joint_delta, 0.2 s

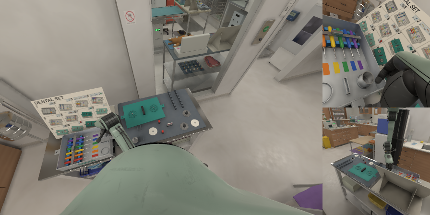R joints -33 5 115 11 -86 -16, 464 314 952, -1 -2 -100, 62 78 -2, 36, tips 19 19 149, 20 93 150, 8 53 86, -14 49 78. Torso joints 730. Base. Camera 102 -8 1699, 57 -6 -82, -11 -99 0

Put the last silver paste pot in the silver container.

R550459552528469452500t500500500i500500500m500499503r500500502 B500500500
